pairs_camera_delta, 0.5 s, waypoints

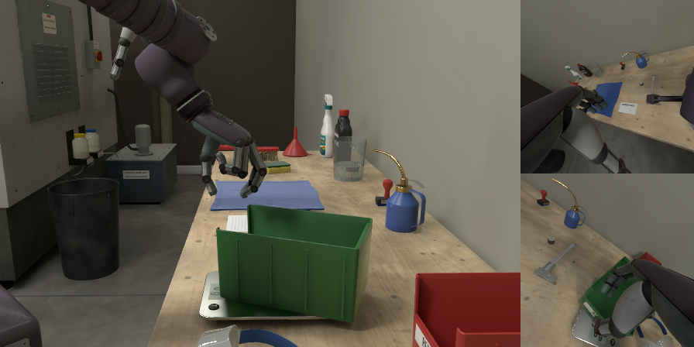R -58 28 863, -1 96 26, 100 3 -5, 42, tips 15 13 140, 24 70 141, 7 70 140, -9 32 70, -22 32 63. L -233 -201 940, 0 97 23, -69 17 -70, 114, tips 15 24 137, 21 -109 141, 4 -109 141, -13 -110 136, -28 -111 118. Camera 411, 0 -97 -23

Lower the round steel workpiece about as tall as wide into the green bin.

R: position x=+87 y=-19 z=+106 rotation rx=+0.9 ry=-10.5 rz=-9.7 grip=-14 thumb thumb_x=+1 thumb_y=+7 thumb_z=-1 index index_x=+0 index_y=-5 index_z=-1 middle middle_x=+0 middle_y=-5 middle_z=-1 ring ring_x=+0 ring_y=-1 ring_z=+0 little little_x=+0 little_y=+0 little_z=+0 | L: position x=+0 y=+0 z=+0
